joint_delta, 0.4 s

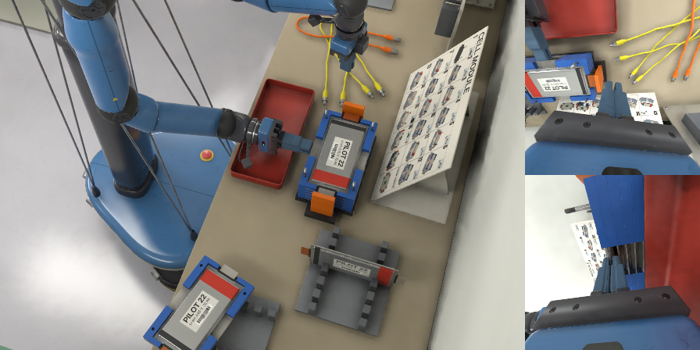R joints -36 -8 64 53 48 -131, 489 -83 71, 100 -1 0, 0 0 -100, 5. L joints -14 19 96 0 -113 -1, 535 100 198, 5 -1 -100, 27 96 0, 4. Torso joints 802. Base. Camera 704 -1035 1677, -16 46 -87, 95 31 -2

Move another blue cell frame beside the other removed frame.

R516512489484489510503 L500500499500500500503 B500500500
